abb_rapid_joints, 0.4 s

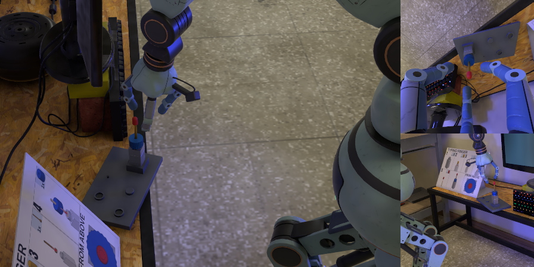R joints 11 38 116 4 4 -58, 442 -102 188, 21 -7 -98, 71 69 10, 53, tips 0 -35 146, 30 17 146, -30 17 146. Torso joints 192. Camera 87 908 1102, 17 -72 -67, -97 -25 2
MoveAbsJ [10.9,37.7,115.8,3.6,3.6,-57.6], vmax, fine, tool0;
g_MoveTo 52.8;
Set_thumb [0.0,-34.6,146.1];
Set_index [29.9,17.3,146.4];
Set_middle [-29.6,16.8,146.0];
Set_torso [192.1];

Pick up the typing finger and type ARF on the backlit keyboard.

MoveAbsJ [11.9,44.4,132.0,-4.3,-40.0,-70.7], vmax, fine, tool0;
g_MoveTo 53.8;
Set_thumb [0.0,-35.2,145.8];
Set_index [30.7,17.7,146.3];
Set_middle [-30.2,17.2,145.9];
